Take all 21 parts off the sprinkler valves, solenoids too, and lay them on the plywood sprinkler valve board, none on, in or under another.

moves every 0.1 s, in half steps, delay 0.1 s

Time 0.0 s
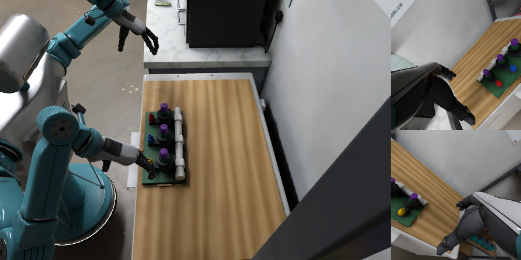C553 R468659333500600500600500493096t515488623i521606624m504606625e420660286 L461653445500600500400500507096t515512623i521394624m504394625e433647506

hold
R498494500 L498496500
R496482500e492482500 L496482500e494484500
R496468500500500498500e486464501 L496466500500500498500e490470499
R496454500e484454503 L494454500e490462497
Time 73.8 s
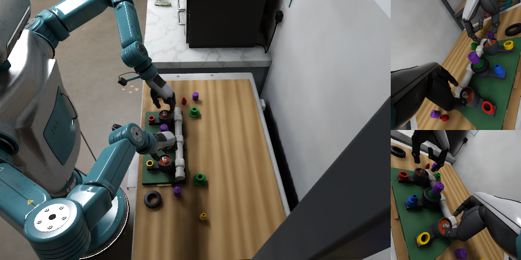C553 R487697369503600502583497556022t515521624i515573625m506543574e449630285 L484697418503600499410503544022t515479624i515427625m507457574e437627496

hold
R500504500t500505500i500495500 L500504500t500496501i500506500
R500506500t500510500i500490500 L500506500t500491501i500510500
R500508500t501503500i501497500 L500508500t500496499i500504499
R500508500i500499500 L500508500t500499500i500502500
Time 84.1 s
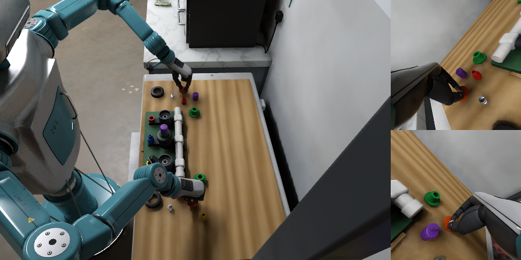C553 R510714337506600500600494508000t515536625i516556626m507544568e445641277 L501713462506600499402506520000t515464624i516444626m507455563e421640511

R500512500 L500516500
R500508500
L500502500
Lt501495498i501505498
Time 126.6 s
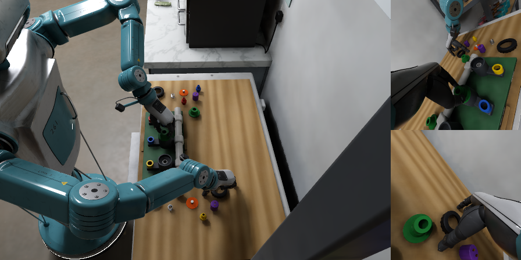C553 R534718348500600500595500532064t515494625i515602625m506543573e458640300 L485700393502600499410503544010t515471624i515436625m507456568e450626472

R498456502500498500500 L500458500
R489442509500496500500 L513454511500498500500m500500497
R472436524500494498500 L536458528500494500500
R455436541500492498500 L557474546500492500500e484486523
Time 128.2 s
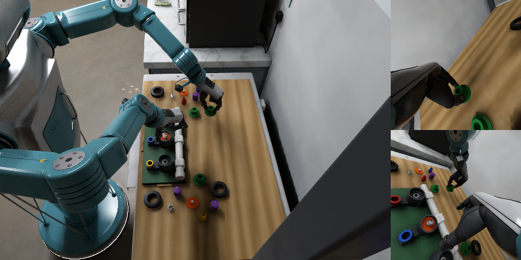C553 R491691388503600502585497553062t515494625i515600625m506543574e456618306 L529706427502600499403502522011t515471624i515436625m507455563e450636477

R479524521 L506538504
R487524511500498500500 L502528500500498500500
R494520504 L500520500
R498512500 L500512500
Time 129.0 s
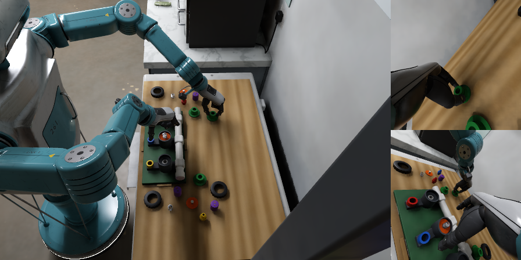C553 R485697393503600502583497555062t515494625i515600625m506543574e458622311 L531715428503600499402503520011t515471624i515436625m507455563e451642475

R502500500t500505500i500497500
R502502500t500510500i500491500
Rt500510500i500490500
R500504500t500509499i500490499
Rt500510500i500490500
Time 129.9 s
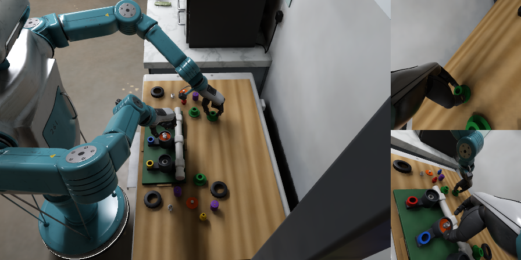C553 R486698393503600502583497555028t515517625i515576626m506543574e458622311 L531715428503600499402503520011t515471624i515436625m507455563e451642475

R500502500t500509500i500489500
R500502500t500510500i500493500
R500504500t501502499i501496499
R500508500t501506498i502491498m500500498
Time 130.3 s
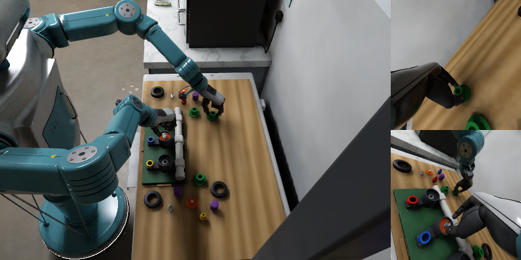C553 R486698393503600502583496555011t515527625i515564626m507543574e458623311 L531715428503600499402503520011t515471624i515436625m507455563e451642475

R500512500t500503500i500499500m499500500
R502516500t500504500i500497500
R502518500t500507498i500494498m500500498
R500514500t500499500i500502500m500500501
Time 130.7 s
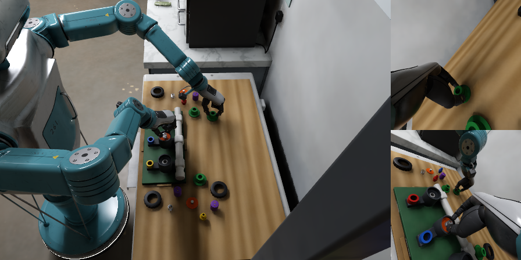C553 R486701393503600502583497555005t516531624i516559625m506543574e459624311 L531715428503600499402503520011t515471624i515436625m507455563e451642475

R500510500t499499501i499505501m500500501
Ri499506501
hold
Ri500501500
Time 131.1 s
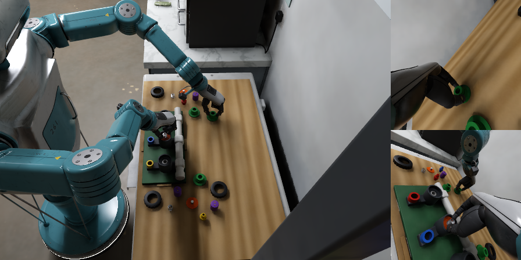C553 R486703393503600502583497555007t515531624i515562625m506543574e459626311 L531715428503600499402503520011t515471624i515436625m507455563e451642475

hold
Rt500504500i500499501 Lt500493498i501507498
Rt500506500i500496501 Lt500497500i500502500
Rt500506500i500495500 Lt500501500i500499500
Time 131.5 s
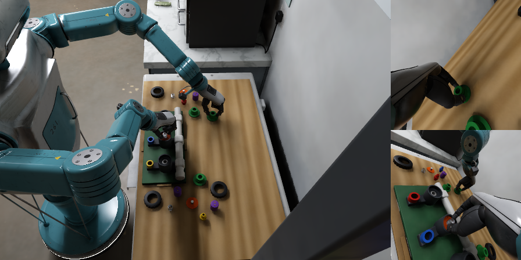C553 R486703393503600502583496555005t515533625i516562626m506543574e459626311 L531715428503600499402503520011t515471624i515436625m507455563e451642475

Rt501500500i501493500 Lt500501500i500499500
Rt501504498i501495498 Lt500502500i500498500
Rt501508497i501493497m500500497 Lt500502500i500498500
R500502500i501495498 Lt500506500i500494500m500500502
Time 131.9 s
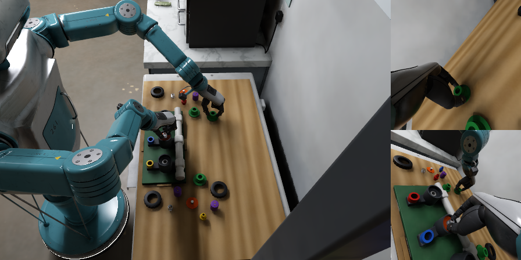C553 R486703393503600502583496555003t515533625i516558626m506543574e459626311 L531715428503600499402503520015t515474624i515433625m507455563e451642475

Rt500507498m500500497 Lt500506500i500493500m500501506
Rm500500497 Lt500504500i500496500
Ri501494498m500500497 Lm499500506
R500498500 L500498500m499500506
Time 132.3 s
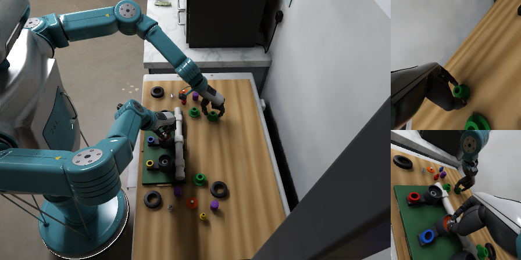C553 R486703393503600502583497555002t515534624i516559626m506544570e459626311 L531715428502600499402503520023t515479624i515427625m507456568e451642475

R500492500m500500497 L500490500
R500482500e496484502 L500478500m500500502
R502466500e492470497 L500462500m500500501
R506456496 L494448496500502500500m500500501
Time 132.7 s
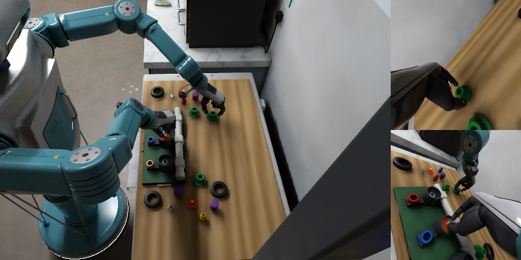C553 R486700393503600502583497555002t515534624i516559626m506544567e459624311 L531712428502600499402502520023t515479624i515427625m506456573e451641475

R531460484500504500500 L477438480500506498500
R556470470500508500500 L456440465500510498500e487456519
R577484459500510500500 L439446452500512500500e485448515
R587498454500512500500 L426456441500512500500
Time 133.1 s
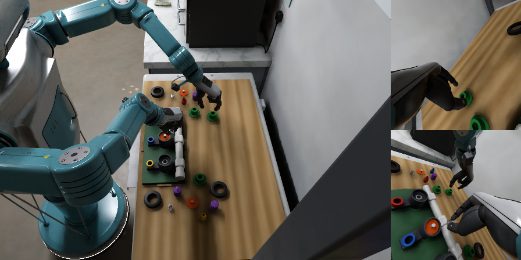C553 R494692389503600502585496552002t515534624i516559626m506544567e457619308 L524700423504600499403504525023t515480624i515427625m506457574e449633478

R592510450500512500500 L418464436498512500500
R592516450500512500500 L416474434498514500500
R589522452500512500500e506520500 L418484434500514500500
R587528454500512498500t502507498i500494498 L420492435500512500500
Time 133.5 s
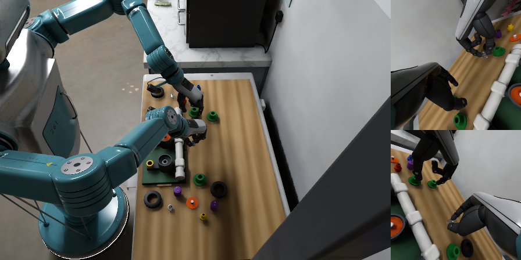C553 R513695378502600501590497544002t515534624i516559626m506544567e457623305 L507693410505600498406505534023t515480624i515427625m506457574e446625481

R581534457500510498500 L426498441500510500500e507486482
R573540461500510498500 L435504448500510500500e507490480
R562544468500510498500 L447510456500508500500
R550546475500508500500 L454516465498506500500
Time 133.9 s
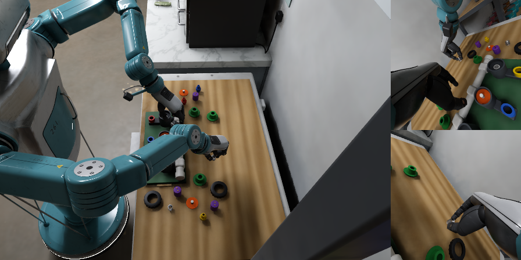C553 R530703369503600501593497537002t516534624i516559626m506544567e459630307 L491692398506600498409506541023t515480624i515427625m506457574e447623477

R537546482500506500500 L468522476498506500500
R523546487500506498500 L481526485
R513540493 L492524493
R506534498500502498500 L498516498500502500500
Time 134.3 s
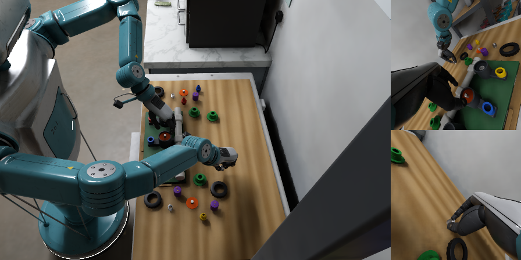C553 R537712365503600501594497533002t516534624i516559626m506544567e461638310 L485697393506600497410507544023t515480624i515427625m506457574e449625474

R502524500 L500508500
R498516500
R500506500
R500502500t500506499
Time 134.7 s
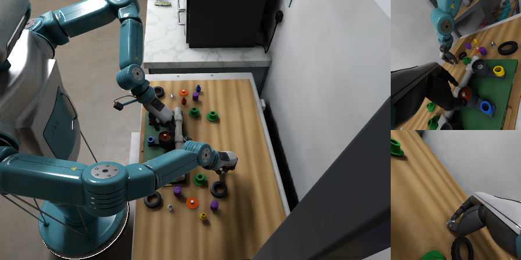C553 R537717365504600501594496532002t516534624i516559626m506544567e462642312 L485699393506600497411507544023t515480624i515427625m506457574e450627474

hold
hold
L500504500t500497500i500502500
L500506500t500491500i500508500
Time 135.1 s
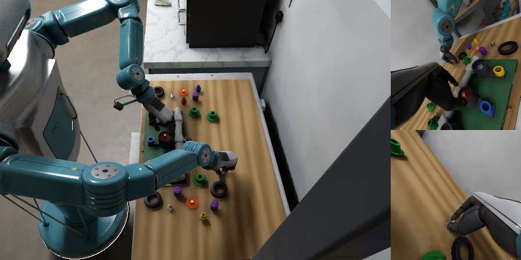C553 R537717365504600501594496533002t515534625i516559626m506544567e462642312 L485699393506600497411507544023t515479624i515427625m506457574e450627474

L500508500t500489500i500512500
L500508500t500497499i500503499
L500510500t501493498i501507498m500500498
L500512500t500497500i500503500m500500501
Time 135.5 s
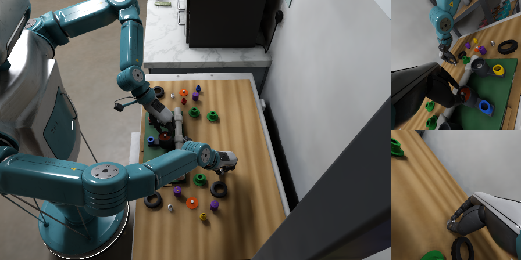C553 R537717365504600501594496533002t515534625i516559626m506544567e462642312 L485700393506600497411507544010t515471624i515435625m506456574e450628474

L500514500t500498500i500503500m501500500
L500516500t501496499i501505499m500500498e503502492
L502514500t500500501i500501501m500500501e503502492
L500508500t500499500i500501500m499500500e502506494
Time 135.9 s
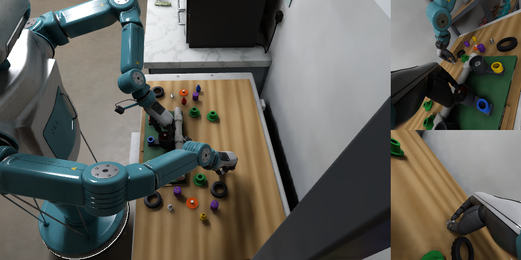C553 R537717365504600501594496533002t515534625i516559626m506544567e462642312 L485703393506600497411507544003t516466623i516441624m507456573e451629474

Lt499502501i499498501m500500502
L500500500500500502500
L500500500
hold
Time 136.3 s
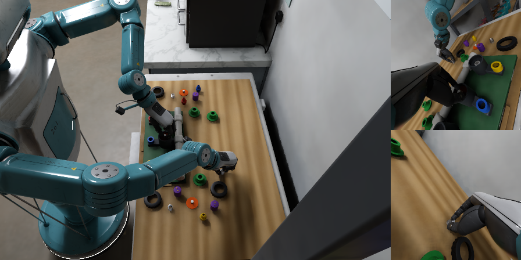C553 R537717365504600501594496533002t515534625i516559626m506544567e462642312 L485704393505600497411506544003t515466624i516440625m506457574e451630473

Lt500503501
Li500498500
hold
L498502502t500504501i500498501
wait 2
Lt499505501i499498500
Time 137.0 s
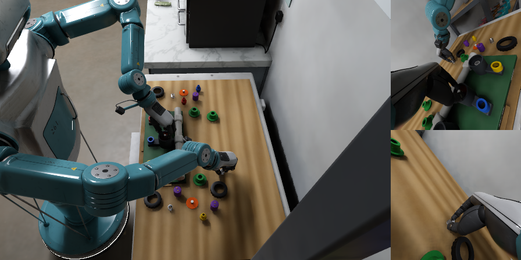C553 R537717365504600501594496533002t515534625i516559626m506544567e462642312 L485704393505600497411506544002t515465624i516439626m506457575e451630473

Lt499506501
Rt500503499i501497499 Lt499498501i500505500
Rt499500500i500499500 Lt500497500i501504500
Rt500499500i500501500 L500502500t500496500i501506500
Rt500498500i499502500 Lt500495500i500501500
Rt501498500i500502500 Lt500499500i500503499
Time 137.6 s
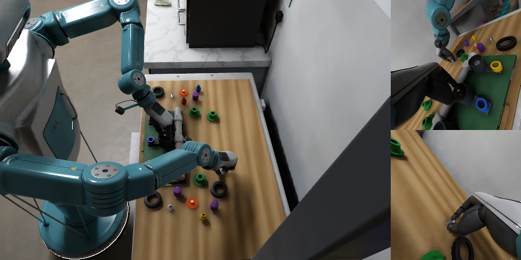C553 R537717365504600501594496533004t515533625i516560626m506544567e462642312 L485704393505600497411506544000t515464624i516441626m506457575e451630473

Rt500497500i499503500 Lt501495498i501507497m500500499
Rt500496500i499504500m500500502 Lt501492497i502511496m500500497
Rt500498500i500503500m500500505
Rm500500505 Lm500500497
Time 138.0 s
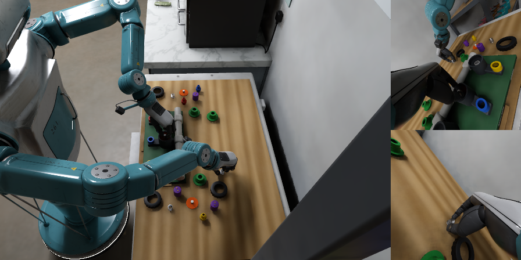C553 R537717365504600501594496533008t515530625i515563626m506544567e462642312 L485704393505600497411506544000t515463624i516443625m506456574e451630473

Rm500499503 Li501509498m500500497
Rm500500502 Lm500500497
Rm500500502
R500494500 L500496500m500500497
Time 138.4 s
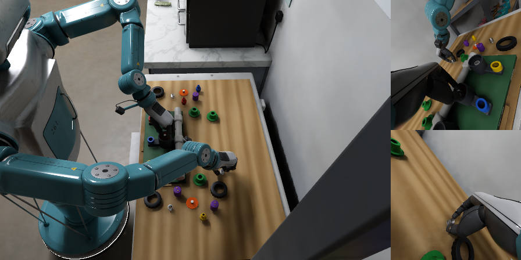C553 R537717365504600501594496533010t515529625i516565626m506543572e462642312 L485704393505600497411506544000t515463624i516443626m507456570e451630473

R500486500 L500488500
R498472500 L500472502m500500497
R496456500500498502500 L502454504500498498500
R482444497500492502500 L515450519500492500500m500500497
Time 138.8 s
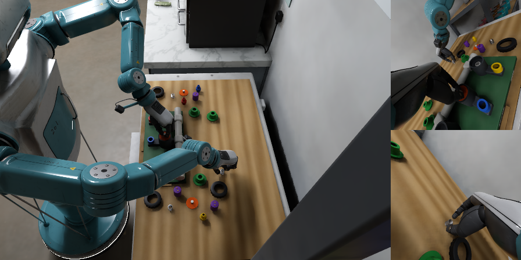C553 R537714365504600501594496533010t515529625i516565626m506543574e461640311 L485702394505600497411506544000t515463624i516443626m507456567e450628474

R458438491500488502500 L535462546500486500500
R435442488500484502500 L552478570500482500500e480486535
R415452486500482502500 L561492582500480500500m500499498e480494537
R401462481500482502500 L564504586502478500500e482504537
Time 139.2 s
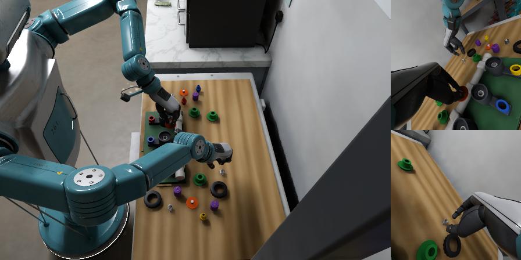C553 R529701363503600501592497540010t515529625i516565626m506543574e458631302 L492693402506600497407506536000t515463624i516443626m507456564e446624480

R395474479498482504500 L564512588502478500500e486514531
R395482481498482504500 L564518588500478500500e488518527
R397488481500482504500 L564522586500478500500e491516521
R403490482500482504500 L561528584500478500500
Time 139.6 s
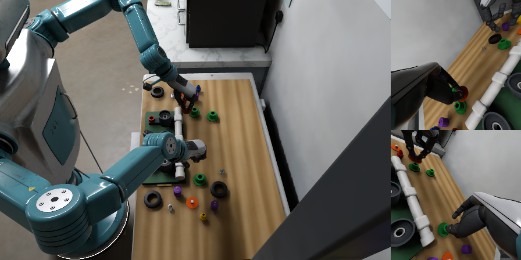C553 R507695360502600501585498552010t515529625i516565626m506543574e449624288 L506695421505600499402506520000t515463624i516443626m507455562e443626487

R413494484500484504500e465490460 L559532580500480498500
R425498487498488502500 L551540572500480498500
R435500490498490502500 L546544561502482498500
R445500490500490504500 L537546549502484500500
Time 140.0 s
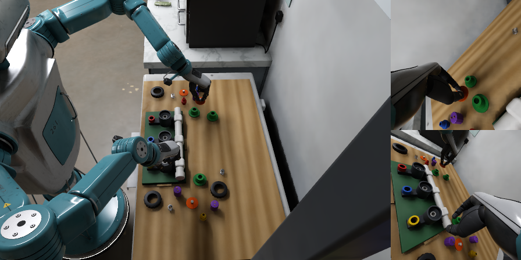C553 R488693357502600500579498561010t515529625i516565626m506543574e441622278 L519702438506600499400506505000t515463624i516443626m507455562e443631489

R456500491500492504500 L526546534500486500500
R468500494500494502500 L515544521500490498500
R478500497 L507540511500494498500e509518491
R488502497500498500500 L504532502500496500500
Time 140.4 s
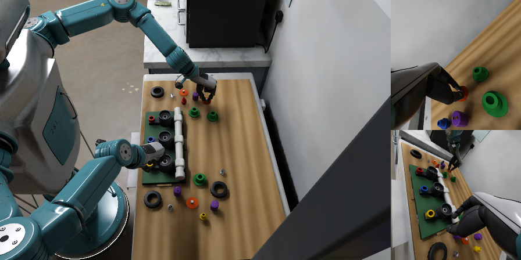C553 R479693355500600500575500566010t515529625i516565626m506543574e436623273 L525712446506600500400506495000t515463624i516443626m507455562e445638487

L502520500
L500512500
L500504500500500498500
hold
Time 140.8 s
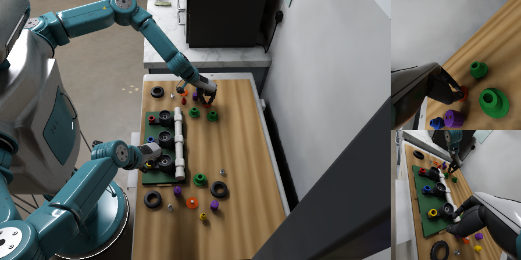C553 R477693355500600500575499567010t515529625i516565626m506543574e436623272 L525717446506600500400506494000t515463624i516443626m507455562e446640486

hold
hold
Rt515507499i499513501m500500505
Rt539524491i499541496m498510532
Rt549542476i502559485m497553551
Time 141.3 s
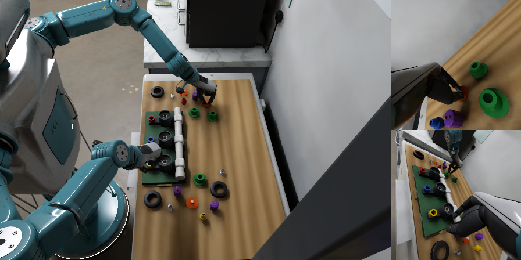C553 R477693355500600500575500567010t519530625i515568626m506543575e436623272 L525717446506600500400506493000t515463624i516443626m507455562e446640486

Rt534554461i510559474m496597529
Rt502554456i511537477m500596494
Rt490535470i509518485m502557476
Rt492515487i504504496m502511492
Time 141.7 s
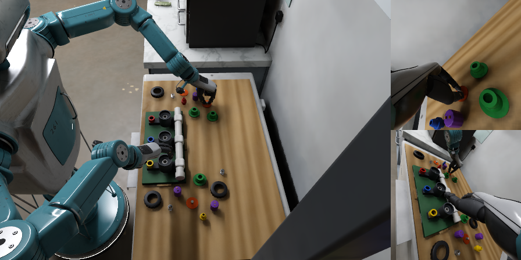C553 R477693355500600500575500567033t569587588i523636605m502633619e436623272 L525717446506600500400506493000t515463624i516443626m507455562e446640486

Rt497503498i502496504m501492506
Rt496493510i502489510m500449521
Rt488485517i502477517m501406496
Rt479480517i502480514m501409455
